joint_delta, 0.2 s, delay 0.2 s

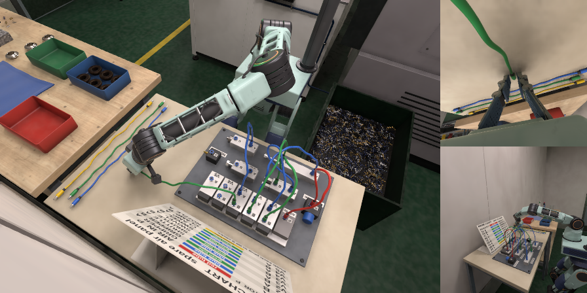R joints -23 70 -58 77 31 53 -109, 606 -226 889, -6 -48 -88, 99 -13 0, 19. Torso joints 380. Base. Camera 860 223 1651, -51 -25 -82, -49 87 4

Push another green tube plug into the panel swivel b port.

R500500500501500500500481
